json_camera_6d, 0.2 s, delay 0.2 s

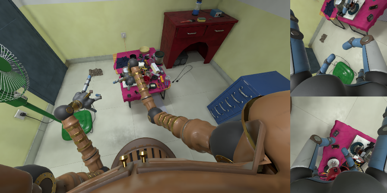R -158 -95 960, -24 53 81, 7 -83 56, 36, tips 0 -28 179, 146 0 157, 0 28 179, -146 0 157. L -412 -15 775, 5 -36 93, 100 6 -4, 40, tips 0 30 163, 144 0 160, 0 -30 163, -144 0 159. Camera 910, 0 -56 -83
{"right": {"position": [-0.158, -0.095, 0.960], "rotation": [-0.968, -0.188, -0.165, 0.066, -0.827, 0.558], "gripper": 0.036, "thumb": [0.000, -0.028, 0.179], "index": [0.146, 0.000, 0.157], "middle": [0.000, 0.028, 0.179], "ring": [-0.146, 0.000, 0.157]}, "left": {"position": [-0.412, -0.015, 0.775], "rotation": [0.041, -0.932, -0.360, 0.998, 0.058, -0.036], "gripper": 0.040, "thumb": [0.000, 0.030, 0.163], "index": [0.144, 0.000, 0.160], "middle": [0.000, -0.030, 0.163], "ring": [-0.144, 0.000, 0.159]}}

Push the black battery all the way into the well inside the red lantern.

{"right": {"position": [-0.157, -0.080, 0.982], "rotation": [-0.968, -0.188, -0.165, 0.066, -0.827, 0.558], "gripper": 0.036, "thumb": [0.000, -0.028, 0.179], "index": [0.146, 0.000, 0.158], "middle": [0.000, 0.028, 0.179], "ring": [-0.146, 0.000, 0.158]}, "left": {"position": [-0.413, 0.001, 0.798], "rotation": [0.041, -0.932, -0.360, 0.998, 0.058, -0.036], "gripper": 0.040, "thumb": [0.000, 0.030, 0.163], "index": [0.147, 0.000, 0.156], "middle": [0.000, -0.030, 0.163], "ring": [-0.147, 0.000, 0.158]}}
